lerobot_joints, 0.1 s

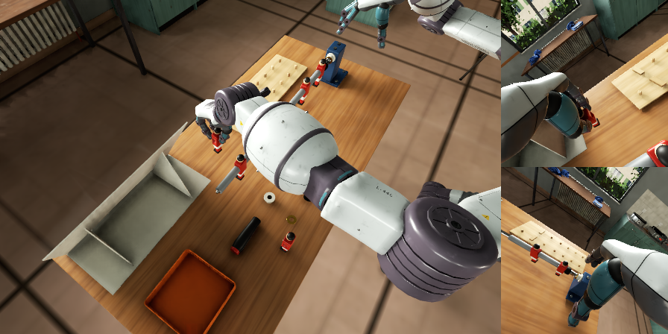R joints 112 33 -48 120 56 -115 63, 690 -75 1064, 0 0 -100, 100 0 0, 119, tips 21 -14 152, 30 130 154, 6 130 155. L joints -26 122 56 83 95 -47 19, 892 456 943, 0 -1 -100, -100 10 0, 18, tips 21 -35 153, 34 -74 155, 8 -74 154. Torso joints 289. Camera 502 851 1619, 30 -45 -84, -82 -57 1
{"right_j1.pos": 112.4, "right_j2.pos": 32.6, "right_j3.pos": -47.6, "right_j4.pos": 119.6, "right_j5.pos": 56.2, "right_j6.pos": -115.3, "right_j7.pos": 63.3, "right_grip.pos": 100, "right_thumb_x.pos": 21.3, "right_thumb_y.pos": -13.5, "right_thumb_z.pos": 151.9, "right_index_x.pos": 30.0, "right_index_y.pos": 129.6, "right_index_z.pos": 153.6, "right_middle_x.pos": 5.7, "right_middle_y.pos": 130.3, "right_middle_z.pos": 154.5, "left_j1.pos": -25.7, "left_j2.pos": 122.1, "left_j3.pos": 55.7, "left_j4.pos": 82.6, "left_j5.pos": 95.1, "left_j6.pos": -46.9, "left_j7.pos": 18.7, "left_grip.pos": 15, "left_thumb_x.pos": 20.7, "left_thumb_y.pos": -35.0, "left_thumb_z.pos": 153.0, "left_index_x.pos": 33.8, "left_index_y.pos": -73.5, "left_index_z.pos": 155.0, "left_middle_x.pos": 8.5, "left_middle_y.pos": -73.9, "left_middle_z.pos": 154.3, "t1.pos": 288.9}

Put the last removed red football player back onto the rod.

{"right_j1.pos": 112.4, "right_j2.pos": 32.6, "right_j3.pos": -47.5, "right_j4.pos": 119.6, "right_j5.pos": 56.3, "right_j6.pos": -115.4, "right_j7.pos": 63.3, "right_grip.pos": 100, "right_thumb_x.pos": 21.2, "right_thumb_y.pos": -13.5, "right_thumb_z.pos": 151.9, "right_index_x.pos": 30.0, "right_index_y.pos": 129.5, "right_index_z.pos": 153.6, "right_middle_x.pos": 5.7, "right_middle_y.pos": 130.2, "right_middle_z.pos": 154.5, "left_j1.pos": -23.4, "left_j2.pos": 121.7, "left_j3.pos": 58.1, "left_j4.pos": 81.6, "left_j5.pos": 96.6, "left_j6.pos": -51.6, "left_j7.pos": 16.6, "left_grip.pos": 3, "left_thumb_x.pos": 24.0, "left_thumb_y.pos": -58.4, "left_thumb_z.pos": 145.9, "left_index_x.pos": 31.9, "left_index_y.pos": -59.7, "left_index_z.pos": 150.1, "left_middle_x.pos": 8.1, "left_middle_y.pos": -63.9, "left_middle_z.pos": 149.6, "t1.pos": 288.7}
